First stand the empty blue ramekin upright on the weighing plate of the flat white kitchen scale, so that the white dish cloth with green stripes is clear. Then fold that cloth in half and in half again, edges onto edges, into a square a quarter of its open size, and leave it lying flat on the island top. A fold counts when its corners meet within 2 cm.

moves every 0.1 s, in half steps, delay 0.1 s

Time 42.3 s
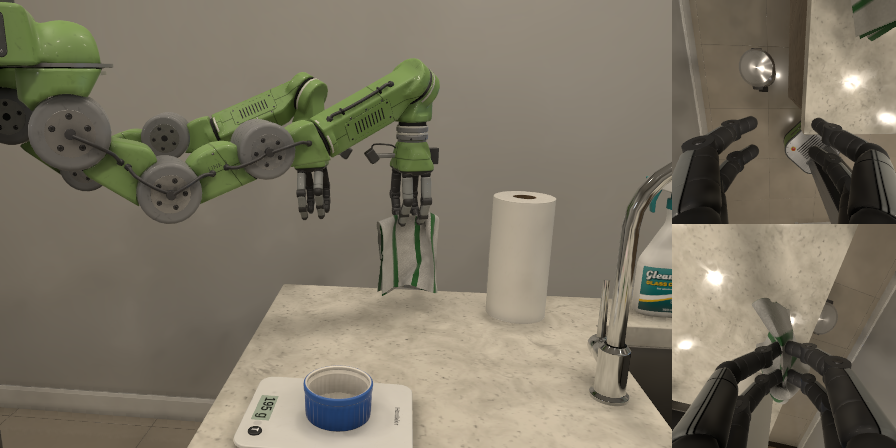C514 R536567533500600500478500597000t518492647i518508647m482509646r482493647e467530506 L488574573508600494489495401059t518538646i518463646m482462646r482538646e409532566

R496496500
hold
hold
hold
hold
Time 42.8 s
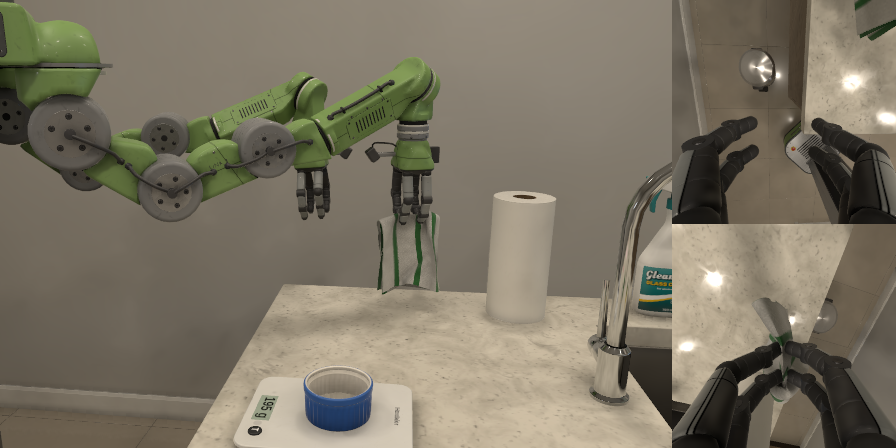C514 R536567534500600500478500598000t518492647i518508647m482509646r482493647e467530506 L488574573508600494489495401059t518538646i518463646m482462646r482538646e409532566

hold
hold
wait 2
R496498500500502500500
hold
R495502496502502501500e503500497
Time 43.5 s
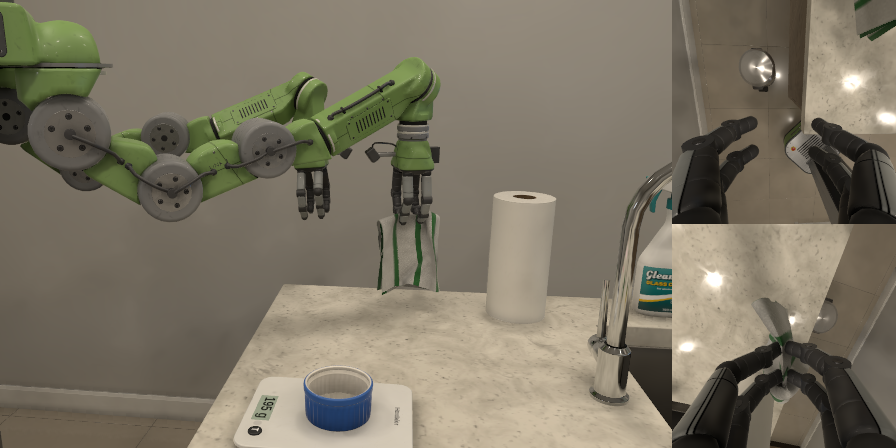C514 R536567534500600500479500598000t518492647i518508647m482508646r482493647e467530506 L488574573508600494489495401059t518538646i518463646m482462646r482538646e409532566

R495512487508504502500e500510485
R499526473514508502500e498522471
R501538459521512503500e496534456
R504540444522512504500
R505534432521508503500
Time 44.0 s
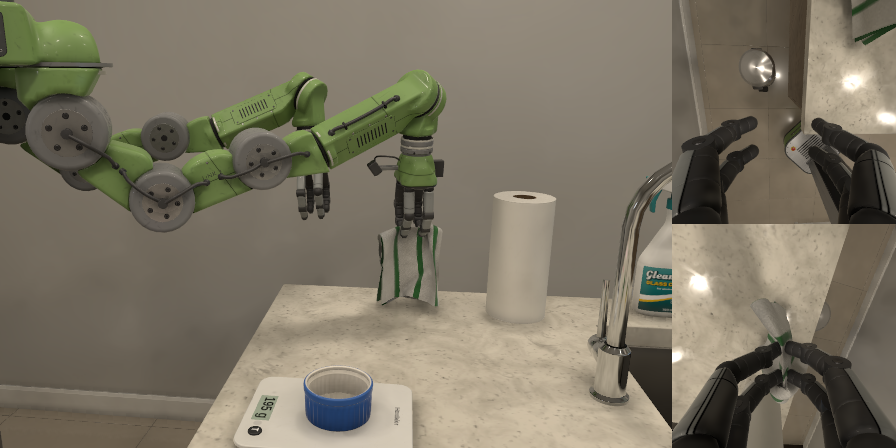C514 R536572529499600509484491598000t518492647i518508647m482509646r482493647e467534501 L488574573508600494489495401059t518538646i518463646m482462646r482538646e409532566

R505526423517502501500
R506522419516500503500
R506522421514500502500
R505530423513500501500
R506538426511500501500
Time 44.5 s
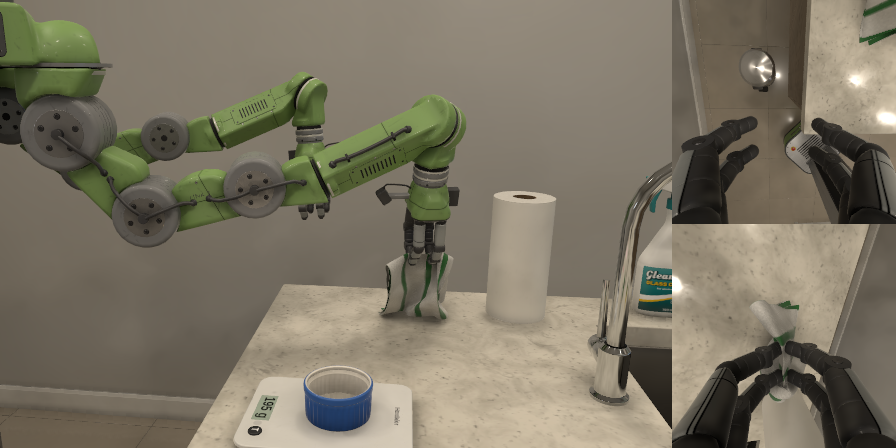C514 R539581508497596526488474596000t518492647i518508647m482509646r482493647e467542486 L488574573508600494489495401059t518538646i518463646m482462646r482538646e409532566

R506544430510500502500
R504550434508500502500
R504550434509500500500
R504550434509500500500
R504550434508500502500
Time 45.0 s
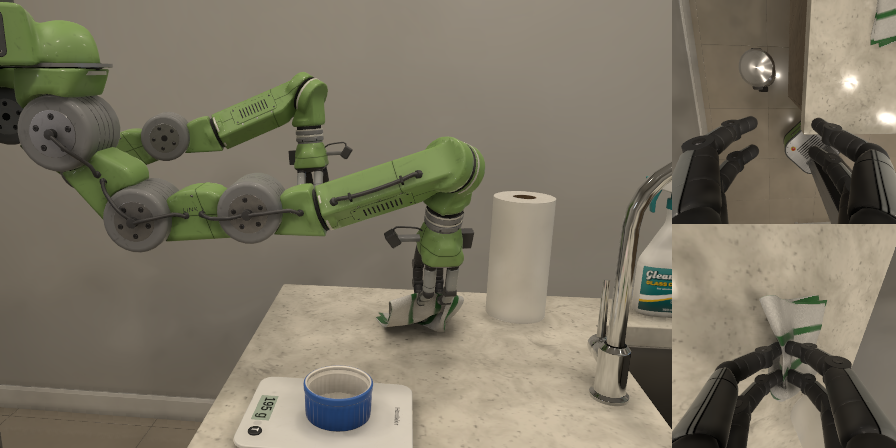C514 R541593491496594535488465593000t518493647i518508647m482509646r482493647e468549475 L488574573508600494489495401059t518538646i518463646m482462646r482538646e409532566

R504546438506502501500
R503538446507502499500
R502530457507500499500
R501520465504500500500
R498512475503500499500
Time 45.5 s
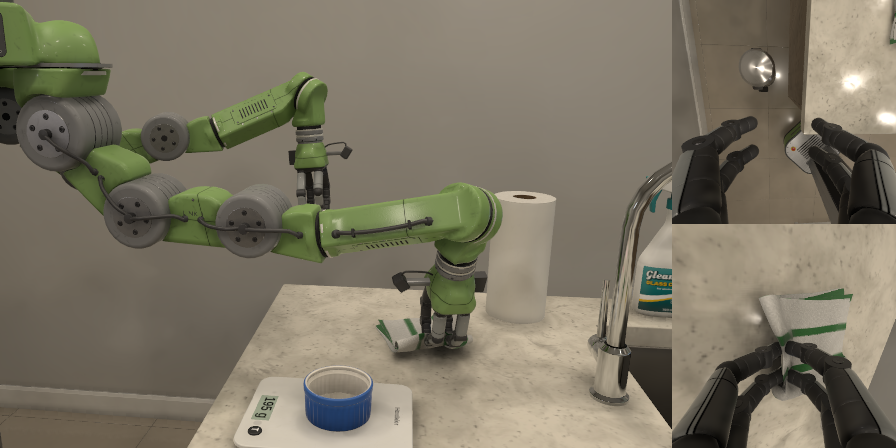C514 R543604477495591541488459590000t518493647i518508647m482509646r482493647e470552466 L488574573508600494489495401059t518538646i518463646m482462646r482538646e409532566

R498504486
hold
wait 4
R495496502
hold
hold
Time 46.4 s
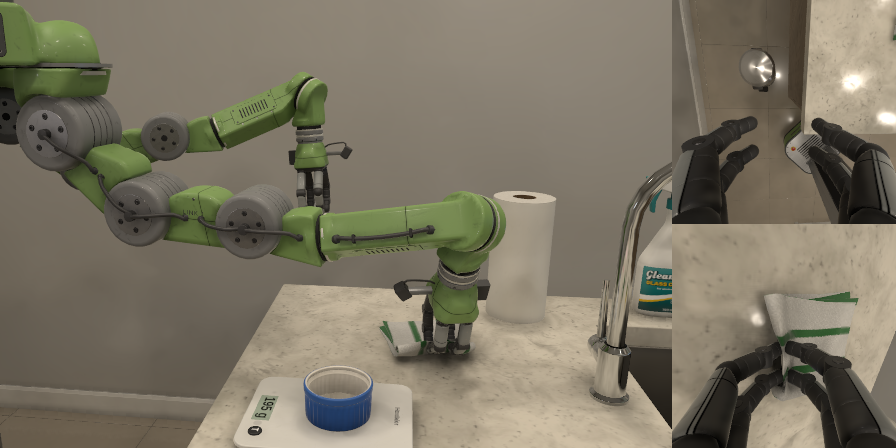C514 R543606474495591542488458590000t518493647i518508647m482509646r482493647e470552464 L488574573508600494489495401059t518538646i518463646m482462646r482538646e409532566

hold
Rt501527483i500462473m500462474r500538473
Rt501515491i500477486m500477487r500523486
Rt501496498i500500497m500500497r500499497
Rt501487500i500512500m500512500r500486500
Rt501485500i500515500m500514500r500485500
Rt500488501m500514501r500485501
Rt500496501i500506501m500506501r500494501
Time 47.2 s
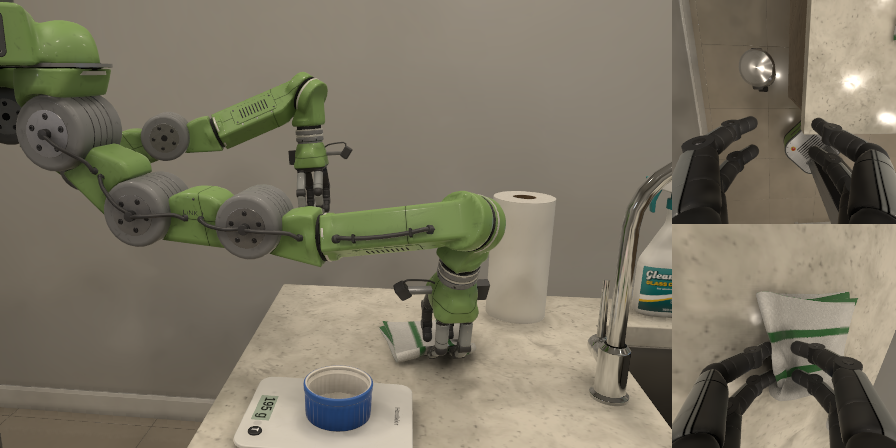C514 R543605474495591542488458590017t519482646i518515646m482516646r482484646e470552464 L488574573508600494489495401059t518538646i518463646m482462646r482538646e409532566

Rm500501501
Rt500502500r500501500
Rt500501500i500499500
Rm500499500
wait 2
R491496496496500500500
R484496491487500499500
R478498485479500497500
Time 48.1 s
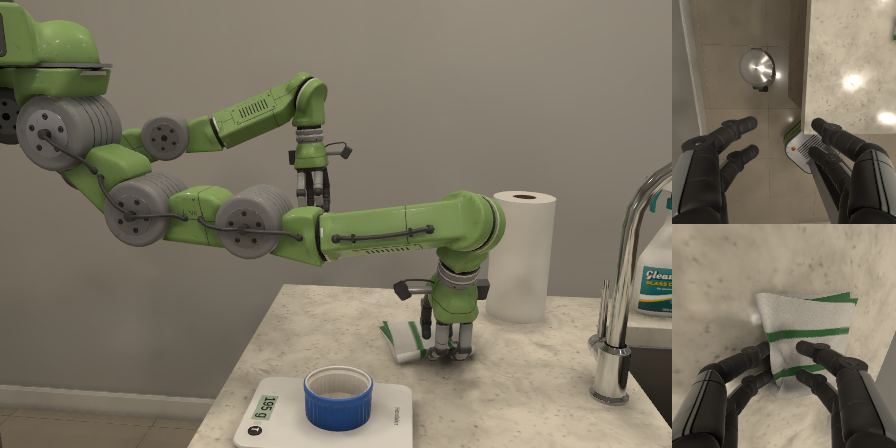C514 R543605474495591541488459590027t519479647i518521647m482521647r482479646e470552464 L488574573508600494489495401059t518538646i518463646m482462646r482538646e409532566

R471500482475500497500
R466500484475500497500
R466502489477500498500
R476504491483500499500
R484506492489500499500
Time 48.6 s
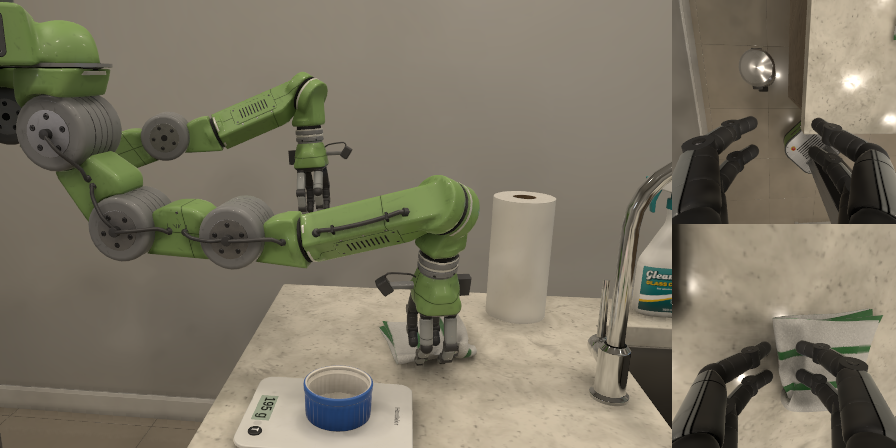C514 R537606470498597522488478597027t519479647i518521647m482521647r482479646e462557468 L488574573508600494489495401059t518538646i518463646m482462646r482538646e409532566

R492504490496498500500
R497504488497494501500
R499502484500492500500
R500500485500490500500
R500498485500492500500
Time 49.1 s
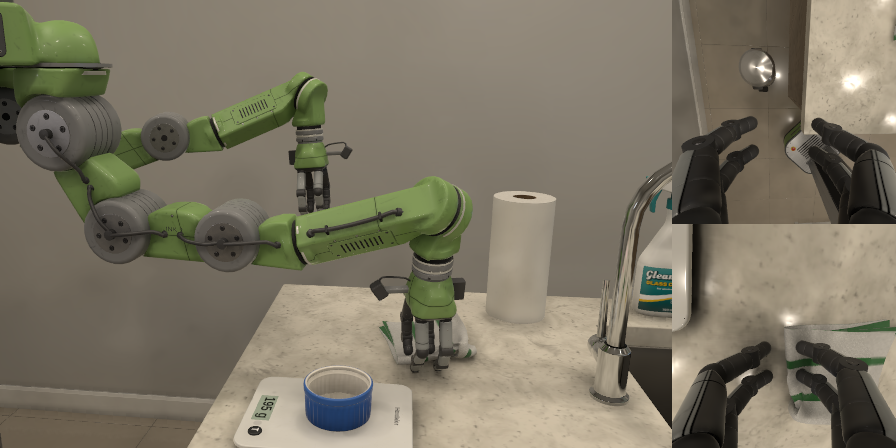C514 R535608467498598517484483597027t519479647i518521647m482521647r482479646e461558468 L488574573508600494489495401059t518538646i518463646m482462646r482538646e409532566

R500496487500492500500
R498496490
R497498497
hold
hold
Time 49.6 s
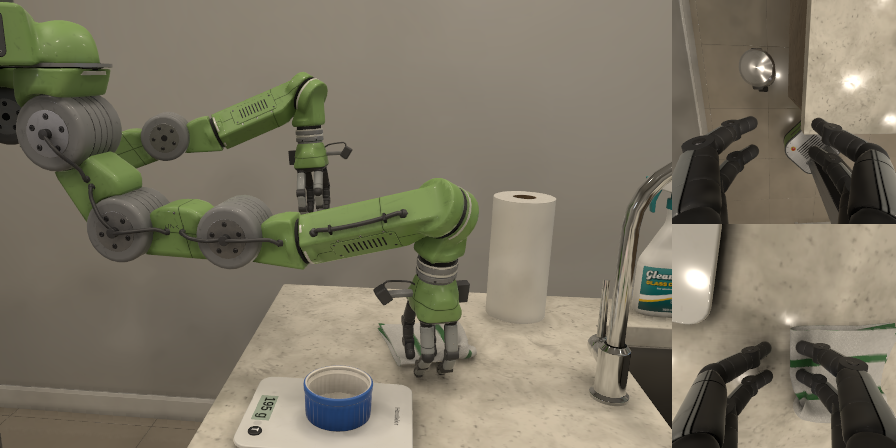C514 R536608464496598517479482596026t519479647i518521647m482521647r482479646e463557467 L488574573508600494489495401059t518538646i518463646m482462646r482538646e409532566

R497498497500498500500
R497498492500496500500
R499498488500494500500
R501496489
R498482495496498498500
R497468503495500497500t500503500i500497500m500497500r500502500
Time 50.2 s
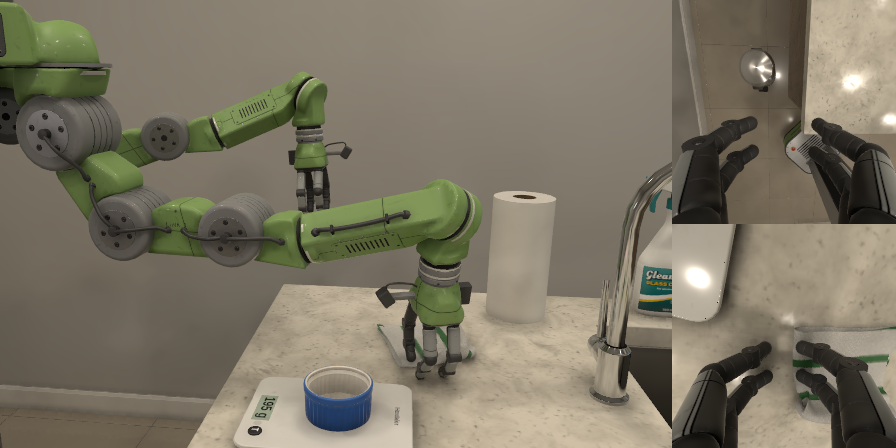C514 R537608462496598517476482596026t519479647i518521647m482521647r482479646e464555466 L488574573508600494489495401059t518538646i518463646m482462646r482538646e409532566

R502460519491502496500t500505500i500495500m500494500r500504500
R511464534488504497500t500505500i500495500r500504500
R519470549484506497500t500504500i500496500r500504500
R524476557482508496500t500503499i500496499m500496499r500503499
R520484551486508498500t500507497i500490496m500490496r500509497
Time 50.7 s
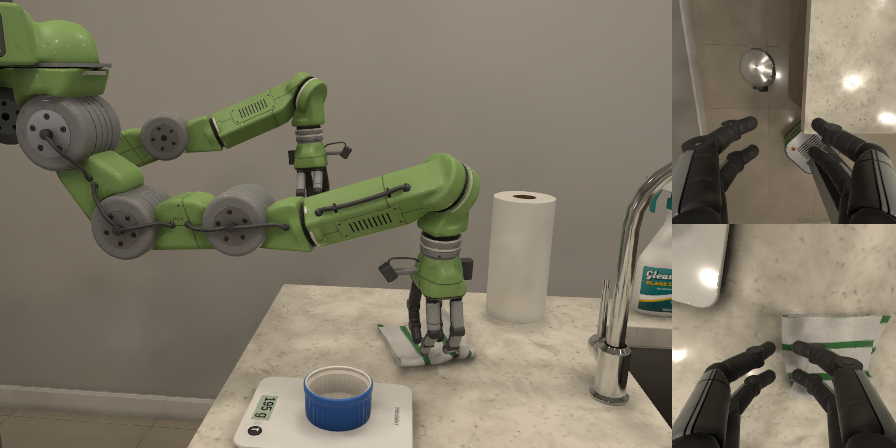C514 R539600467499600509478491597016t519484647i518516647m482516647r482482646e465552471 L488574573508600494489495401059t518538646i518463646m482462646r482538646e409532566

R515488535490506498500t499500500i500499500m500499500r500502500
R505492518t500498501i500502501m500502501r500500501
hold
hold
hold
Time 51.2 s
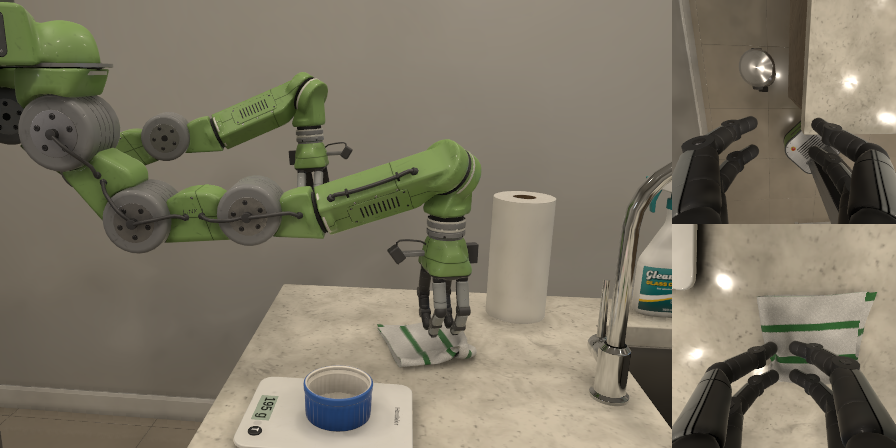C514 R543598475500600501482499598012t518486646i518514646m482513646r482486646e467551477 L488574573508600494489495401059t518538646i518463646m482462646r482538646e409532566

R505510504t500497500i500503500m500503500r500497500
R511524510i500503500m500503500
R516526509m500503500
R517522506
R518518504
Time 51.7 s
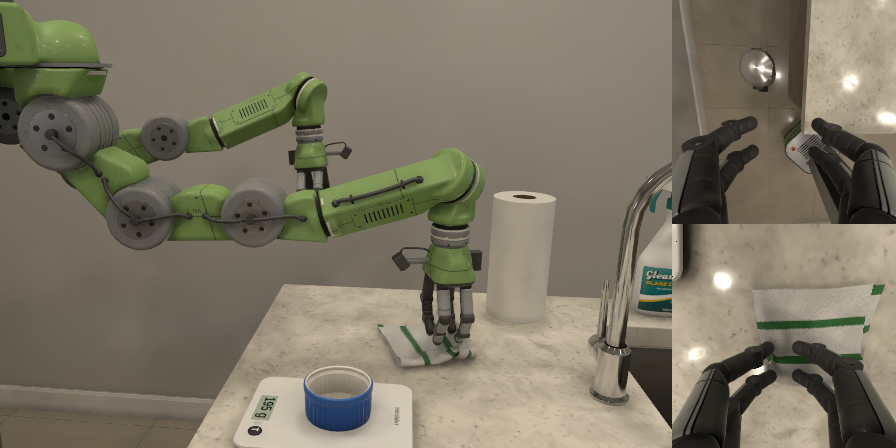C514 R546602476500600501482499598019t518482647i518517647m482517647r482483646e469551477 L488574573508600494489495401059t518538646i518463646m482462646r482538646e409532566

R514518502
R510516502
R505516503
hold
hold
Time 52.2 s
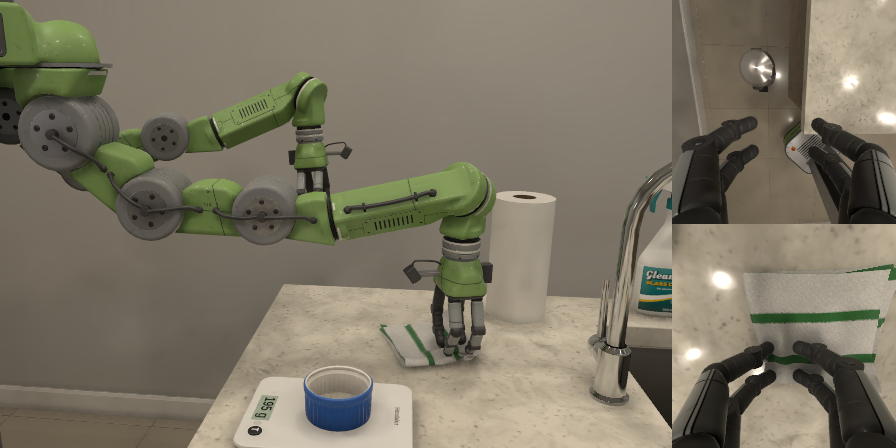C514 R550607477500600501482499598020t518482647i518518647m482518647r482483646e473551477 L488574573508600494489495401059t518538646i518463646m482462646r482538646e409532566

R496484500r500499501
R494470499
R489456504
R482452509
R469450519
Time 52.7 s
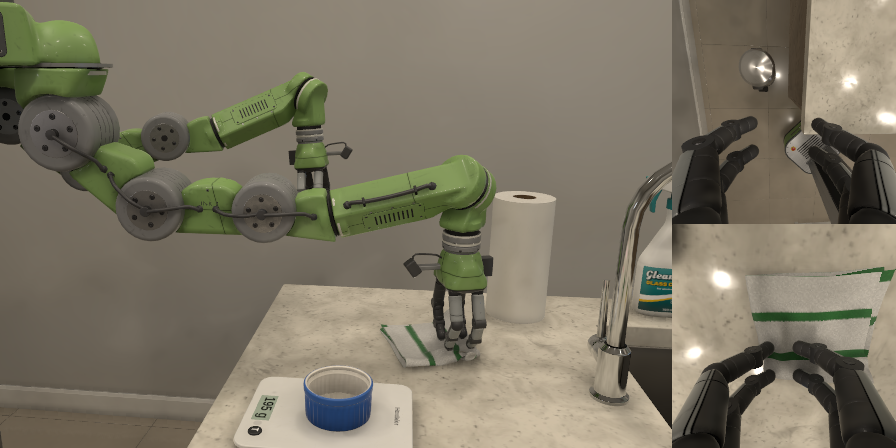C514 R550604477500600501482499598020t518482647i518518647m482518647r482482647e472549478 L488574573508600494489495401059t518538646i518463646m482462646r482538646e409532566

R460452525
R463462523
R473472516
R485486509499500502500
hold
